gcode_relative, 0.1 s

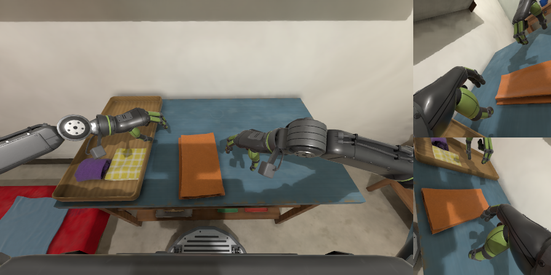R 357 -111 884, 2 3 -100, 71 71 4, 79, tips 15 -1 125, 24 94 125, 7 94 125, -10 40 66, -21 39 59. L 454 181 902, 27 -39 -88, -50 73 -48, 56, tips 15 -12 125, 24 -82 125, 6 -82 125, -10 -40 66, -21 -39 59. Base. Head 0 51. Camera 97 1 1319, 62 0 -78, 0 -100 0

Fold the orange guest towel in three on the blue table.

T1 G91 G1 X0.0 Y0.0 Z0.0 A0.0 B0.0 C0.0 S79.2
T2 G91 G1 X3.5 Y-3.8 Z-4.1 A-0.5 B0.0 C-2.0 S53.9
T2 M100 (thumb) -0.1 -1.8 0.0
T2 M100 (middle) 0.0 1.2 0.0
